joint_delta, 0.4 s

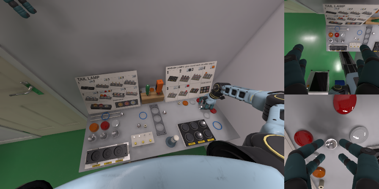R joints 58 70 -97 60 -79 53 -3, 404 -565 44, 0 1 -100, -98 18 0, 30, tips 18 -23 131, 19 23 131, -19 23 131, -19 -23 131. L joints 148 24 -135 49 -43 115 -76, 489 284 647, 0 0 -100, 0 -100 0, 112, tips 19 66 131, 19 -66 131, -19 -66 131, -19 66 131. Torso joints 874. Base. Head -10 54. Camera 125 -15 714, 58 -11 -81, -18 -98 0

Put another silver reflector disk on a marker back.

R482476500467513486487491t500505500i500496500m500496500r500504500 L499500500499500500500500 B500500500
